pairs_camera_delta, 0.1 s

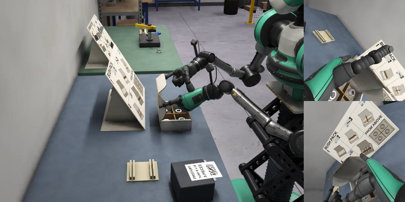R 108 -85 1336, -31 60 -74, -84 20 51, 88, tips 15 -12 123, 26 146 94, 5 36 72, -10 40 66, -22 39 60. L 92 -24 1246, -60 -12 79, 68 -60 42, 51, tips 123 -19 41, 26 -135 107, 6 -36 72, -9 -33 67, -20 -34 62. Base. Camera 717, -1 -89 -47

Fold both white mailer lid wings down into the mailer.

R: position x=+4 y=+2 z=-4 rotation rx=-0.1 ry=-0.3 rz=-0.1 grip=+1 thumb thumb_x=+0 thumb_y=+0 thumb_z=+0 index index_x=+1 index_y=+3 index_z=-4 middle middle_x=+0 middle_y=+0 middle_z=+1 ring ring_x=+0 ring_y=+0 ring_z=+0 little little_x=+0 little_y=+0 little_z=+0 | L: position x=+3 y=-2 z=+3 rotation rx=+0.1 ry=+0.1 rz=+0.1 grip=+1 thumb thumb_x=+0 thumb_y=+0 thumb_z=-1 index index_x=+2 index_y=-3 index_z=-3 middle middle_x=+0 middle_y=+1 middle_z=+0 ring ring_x=+1 ring_y=+1 ring_z=+0 little little_x=+0 little_y=+0 little_z=+1 | base forward=+0 left=+0 turn_left=+0.0
